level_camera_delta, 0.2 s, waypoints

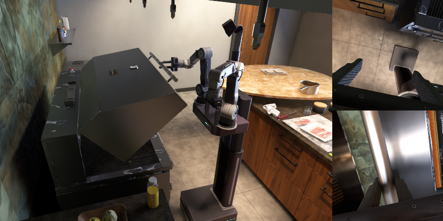R -41 571 1862, -96 -2 -29, -2 100 -1, 29. L 268 675 1165, 0 100 0, -29 0 96, 110. Camera 2082, 0 47 88, 100 -1 0

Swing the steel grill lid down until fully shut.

R499502500500500499496 L499500500500500500500
